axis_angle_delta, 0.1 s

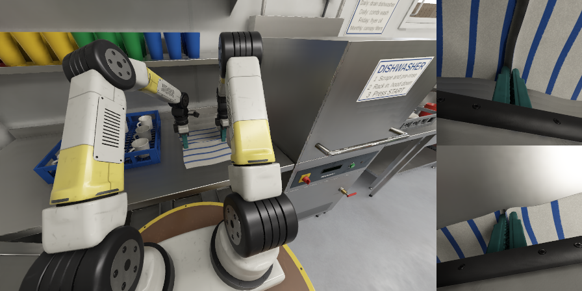R 646 -268 14, 0 0 -100, -100 1 0, 4. L 641 -47 14, 0 0 -100, -100 1 0, 3. Camera -52 -26 516, 77 -23 -60, -29 -96 0

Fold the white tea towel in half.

right position: 0.1 0.0 0.0; rotation: -0.26 -0.97 0.00 0.4; gripper: 0.6
left position: 0.1 0.0 0.0; rotation: 0.99 -0.07 -0.12 0.2; gripper: 0.6
